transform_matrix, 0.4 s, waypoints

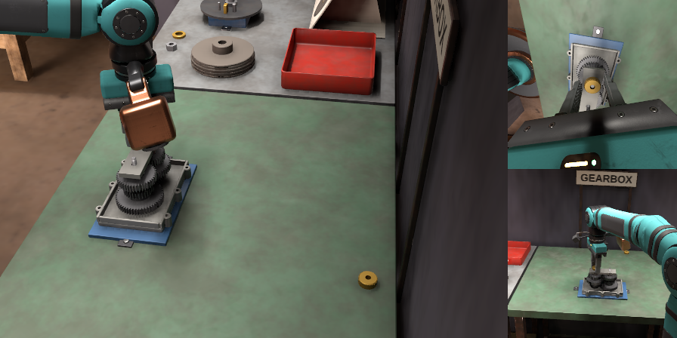R 604 -127 953, -1 0 -100, 96 -27 -1, 40. Camera 379 -986 1563, 35 70 -62, 89 -46 -1
matrix: 0.265 0.964 -0.006 0.604 0.964 -0.265 0.001 -0.127 -0.001 -0.006 -1.000 0.953; gripper: 0.040

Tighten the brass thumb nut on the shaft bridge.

matrix: -0.655 0.755 -0.004 0.605 0.755 0.655 0.002 -0.127 0.004 -0.001 -1.000 0.953
